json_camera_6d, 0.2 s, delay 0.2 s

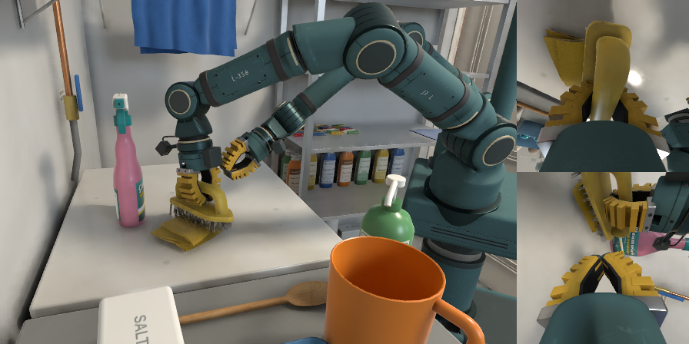R -69 -6 810, -73 63 -25, -41 -71 -57, 0. L -114 53 717, 9 97 24, 62 -25 75, 0. Camera 375, 4 -94 -35
{"right": {"position": [-0.069, -0.006, 0.810], "rotation": [0.543, 0.313, -0.779, -0.414, -0.707, -0.573], "gripper": 0.000}, "left": {"position": [-0.114, 0.053, 0.717], "rotation": [-0.782, -0.077, 0.618, 0.616, -0.247, 0.748], "gripper": 0.000}}

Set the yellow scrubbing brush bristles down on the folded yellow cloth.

{"right": {"position": [-0.070, -0.006, 0.810], "rotation": [0.543, 0.313, -0.779, -0.414, -0.708, -0.572], "gripper": 0.000}, "left": {"position": [-0.118, 0.054, 0.713], "rotation": [-0.783, -0.081, 0.617, 0.615, -0.252, 0.747], "gripper": 0.000}}
